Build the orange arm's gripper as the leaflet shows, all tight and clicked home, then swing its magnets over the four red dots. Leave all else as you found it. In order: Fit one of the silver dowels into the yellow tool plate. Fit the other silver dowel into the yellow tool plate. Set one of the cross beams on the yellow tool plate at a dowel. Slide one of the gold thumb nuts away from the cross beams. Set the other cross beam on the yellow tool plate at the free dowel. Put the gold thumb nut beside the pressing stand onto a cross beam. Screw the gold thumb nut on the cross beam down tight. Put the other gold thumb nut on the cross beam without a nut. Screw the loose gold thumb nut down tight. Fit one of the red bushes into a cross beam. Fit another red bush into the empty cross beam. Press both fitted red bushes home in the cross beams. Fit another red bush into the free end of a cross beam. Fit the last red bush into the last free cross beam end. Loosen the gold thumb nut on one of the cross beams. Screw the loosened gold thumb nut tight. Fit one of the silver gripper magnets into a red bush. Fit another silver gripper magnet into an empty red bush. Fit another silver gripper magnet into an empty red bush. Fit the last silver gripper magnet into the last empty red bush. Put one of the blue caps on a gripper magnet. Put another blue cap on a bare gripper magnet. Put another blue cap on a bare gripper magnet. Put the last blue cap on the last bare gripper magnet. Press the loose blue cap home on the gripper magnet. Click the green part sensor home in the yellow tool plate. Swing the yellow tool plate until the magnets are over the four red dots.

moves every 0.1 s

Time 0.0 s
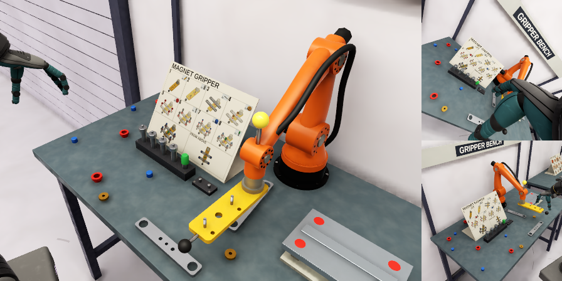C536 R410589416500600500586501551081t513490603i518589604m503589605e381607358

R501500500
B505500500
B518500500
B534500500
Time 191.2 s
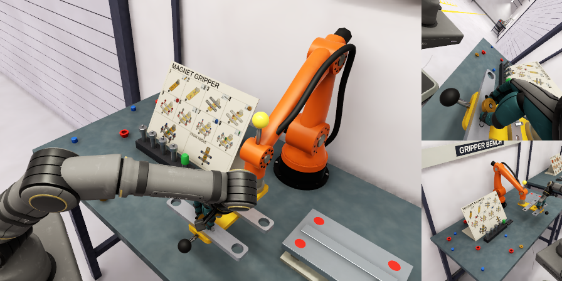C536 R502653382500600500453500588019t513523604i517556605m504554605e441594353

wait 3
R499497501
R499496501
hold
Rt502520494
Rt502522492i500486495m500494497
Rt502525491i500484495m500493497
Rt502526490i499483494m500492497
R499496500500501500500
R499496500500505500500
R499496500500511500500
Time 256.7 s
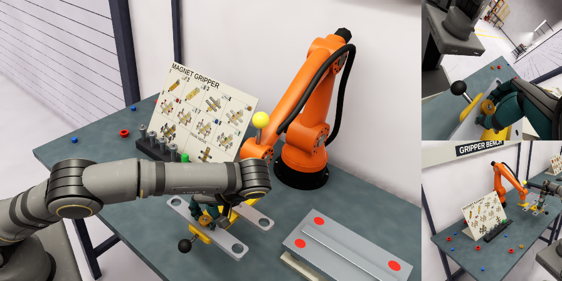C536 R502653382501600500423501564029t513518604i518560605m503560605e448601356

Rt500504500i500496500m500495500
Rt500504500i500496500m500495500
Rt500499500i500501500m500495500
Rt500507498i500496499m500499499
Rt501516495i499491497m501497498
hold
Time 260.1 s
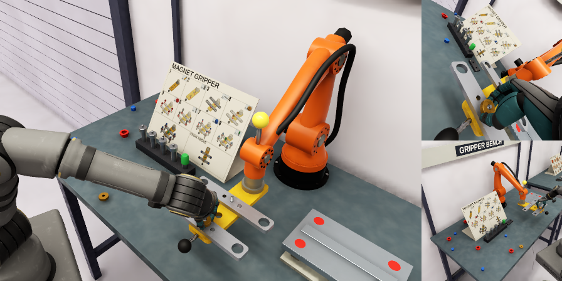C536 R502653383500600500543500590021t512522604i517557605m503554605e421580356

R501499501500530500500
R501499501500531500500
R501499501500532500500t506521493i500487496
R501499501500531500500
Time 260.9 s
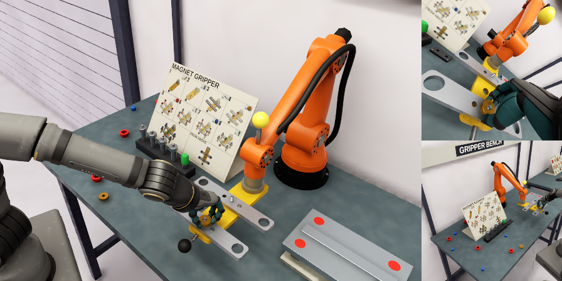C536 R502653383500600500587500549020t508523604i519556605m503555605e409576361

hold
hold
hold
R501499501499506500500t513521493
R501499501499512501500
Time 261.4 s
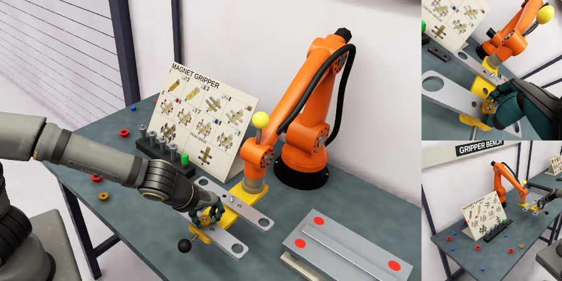C536 R502653383500600500588500547020t509523604i519556605m503555605e409576361

R501499501500520501500
R500499501500526501500
R500499501500530500500t514522492i498488496
R500499502500532500500
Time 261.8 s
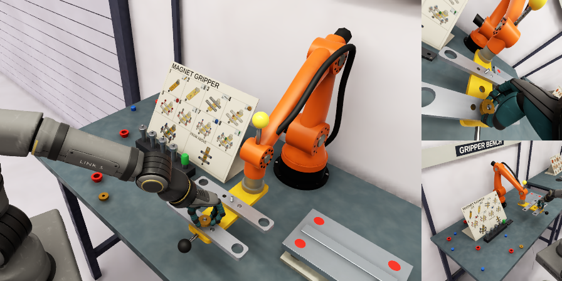C536 R502653383499600500597501523020t509523604i519556605m503555605e407576363

R500499502500533499500
R501499502500532499500
R501499501499528499500
R502499503499522499500i498485496m500498499
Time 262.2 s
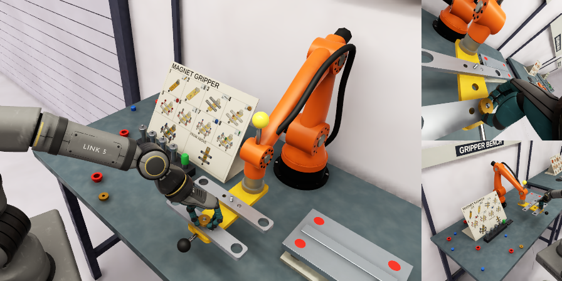C536 R501653382499600500599501488017t509524603i518557605m503551604e406575364

R502499504499514499500
hold
R502499505
R502499505500501500500
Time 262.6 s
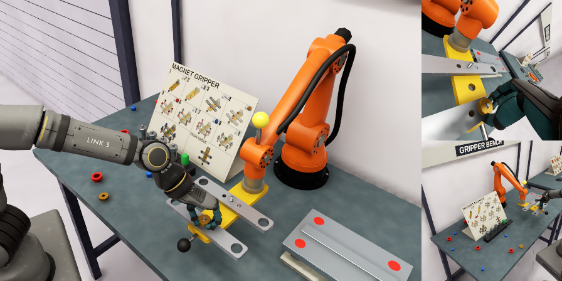C536 R502653382500600500597500477017t508524603i517556605m503551603e407576364

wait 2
Rt508510498i500493498
Rt501500500i500499500m500499500
Rt500499500i500501500m500501500
Rt502498500i500502500m500502500
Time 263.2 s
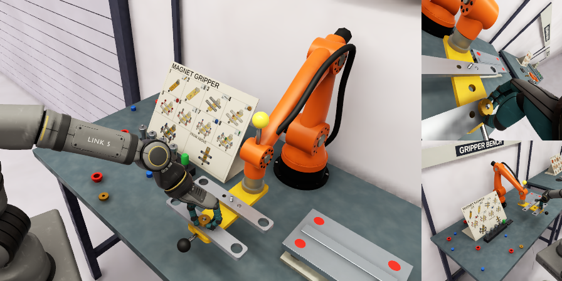C536 R502653383500600500597500476019t505523603i517557605m503551604e407576364

Rt503498500i500503500m500503500
Rt503499500i500503500m500503500
Rt504493500i500508500m500510500
Rt506489501i500509500m501515501
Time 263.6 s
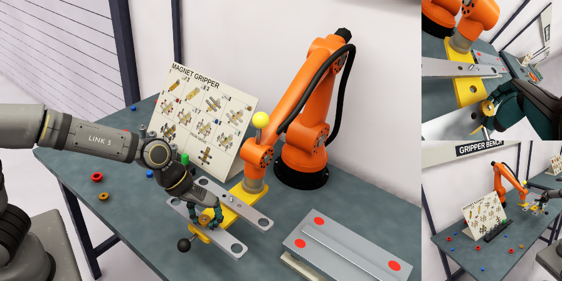C536 R502653384500600500597500476027t508519604i517561605m503557604e407576364

Ri501507500
Rt503495501m500506501
Rt501499500
Rt500501500m500499500
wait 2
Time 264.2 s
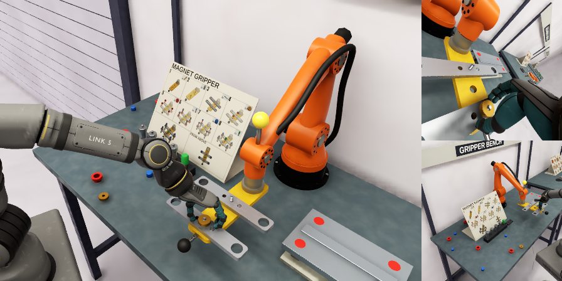C536 R502653384500600500597500476044t512511604i518568605m503568605e407576364

R500500500500497500500
R500500499500492500500
R500500499500484501500
R500500499500477501500
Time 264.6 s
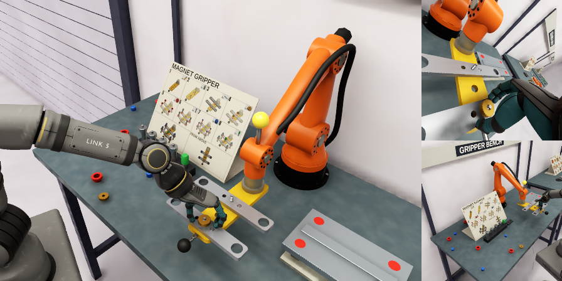C536 R502653383499600499599501487044t512511604i518568605m504568605e406576364

R501499500500474500500
R502499499500476499500
R502498499500482499500
R502499499
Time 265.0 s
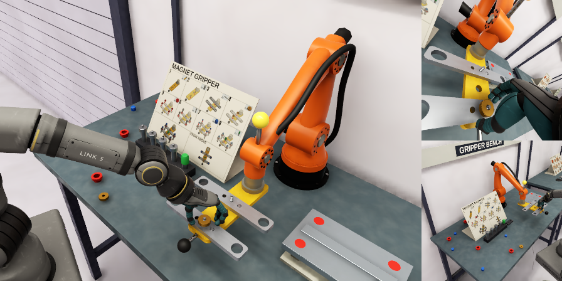C536 R502652383500600499599500512044t512511604i518568605m504568605e405575363

hold
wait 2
Rt500503500i500497500m500497500
Rt500505500i500495500m500495500
Ri500495500
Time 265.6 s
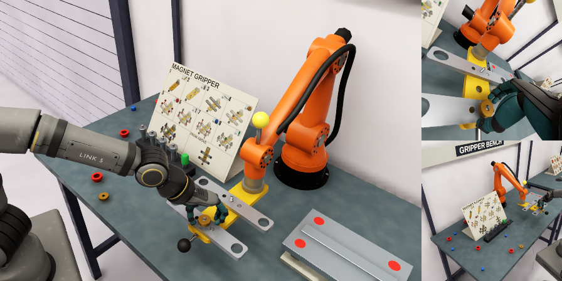C536 R502652383500600499599500514040t513513605i518566605m504566605e406575363

Rt500505500i500495500m500495500
Rt500504500i500494500m500495500
Rt500504500
Rt500504500i500494500m500495500
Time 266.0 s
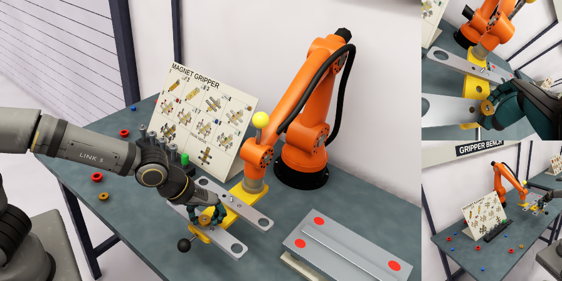C536 R502652383500600499599500514030t513517605i518560606m504560605e406575363

Rt500505500i500494500m500495500
Rt500499500i500499500
Rm500495500
Rm500495500
Rt501510498i500493498m500498499
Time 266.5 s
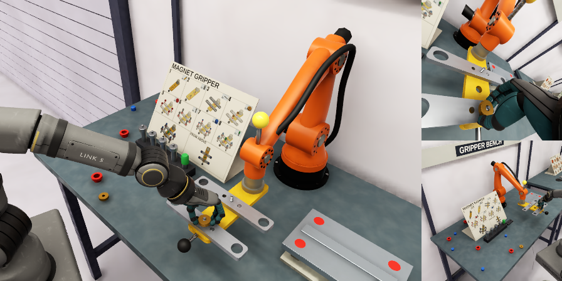C536 R502652383500600499599500514026t513517605i518558606m504554606e406575363

Rt502524493i499484495m500495497
Rt504535486i499476491m500490495
Rt503529489i499480493m500491496
Rt502525492i498482494
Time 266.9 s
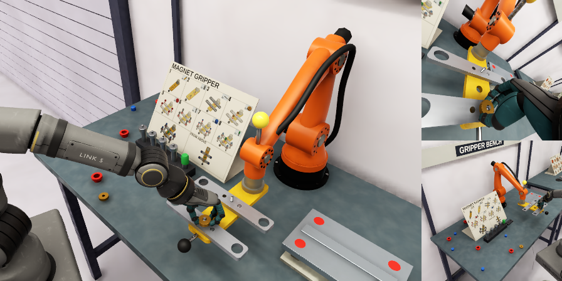C536 R502652383500600499599500514021t513521604i520554605m503554605e406575363

Rt502527490i496483493
Rt502526491i497483494
Rt503527490i498482493
Rt504530488i498480492m501490496
Rt504534485i498478490m501488495
Rt504532486i497479491m501489495
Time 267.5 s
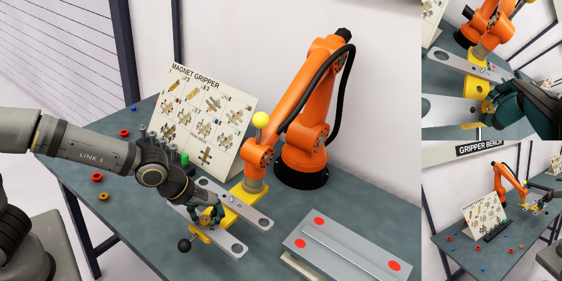C536 R502652383500600499599500514019t513521604i523553605m503554605e406575363

Rt502525491i496484494m501491497
R500500500500501500500t503530488i494481492m501489495
R500500499500504501500t505533486i498478491m501488495
R500500498500509501500t506534484i498477490m501487494
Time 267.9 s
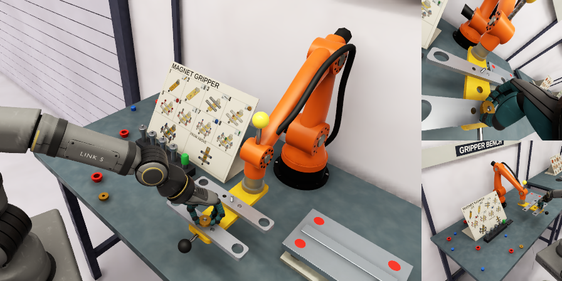C536 R502652384500600499599500513020t512522604i519554605m503555605e406575363

R500500498500513501500
R500500497500515500500
R500500496500514500500t506533485m501486494
R500500495500511500500
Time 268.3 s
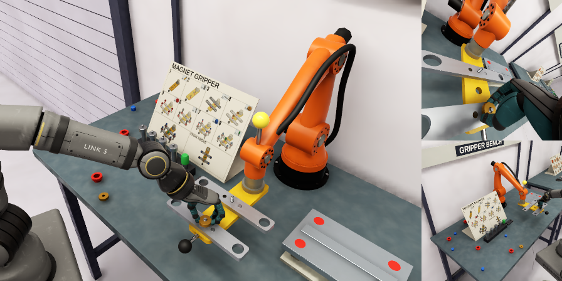C536 R502652385500600500600500498020t510522604i514553605m503556605e406575364

R499500495
hold
hold
hold
R499500495500505501500
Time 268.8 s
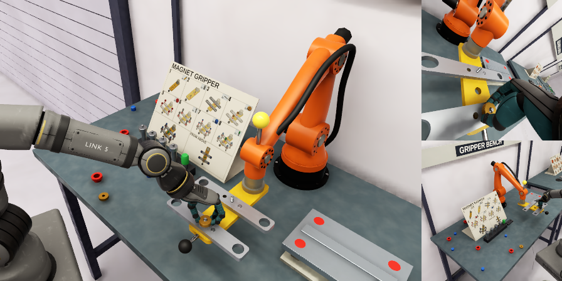C536 R502652385500600500600500495020t509522604i515553605m503556605e406575364

R499501495500508501500
R499501495500513500500
R499500494500516500500
R499500494500516500500t511534485i502479491m501484493
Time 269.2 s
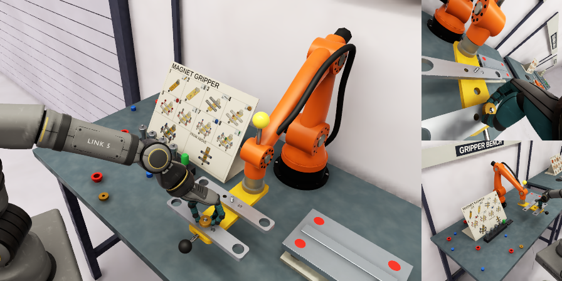C536 R502652385500600500599500485020t507522604i515553605m503557605e407576364

R499501494500514500500
hold
hold
Rt514534484
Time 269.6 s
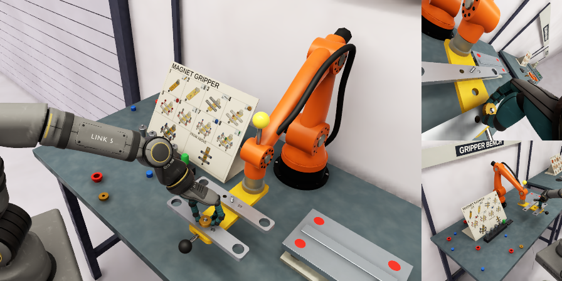C536 R503652385501600500597499475020t506522604i515552605m504557605e407576365

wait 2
Rt508519495i501490497m500491497
Rt499500500i500499500m500499500
Rt500499500i499501500m500501500
R498501494t500498500i499502500m500501500
